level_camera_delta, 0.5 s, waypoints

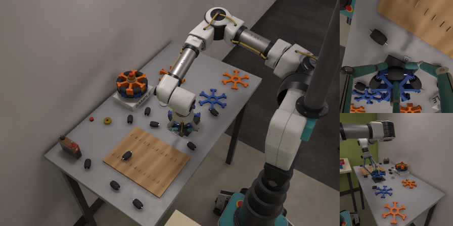R 53 1064 843, 3 93 37, -83 -18 53, 47, tips 0 -30 200, 26 15 199, -26 15 200. Base. Camera 1931, 0 76 65, 100 0 0

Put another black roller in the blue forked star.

R418483520487554505517t500491500i508504500m493504500
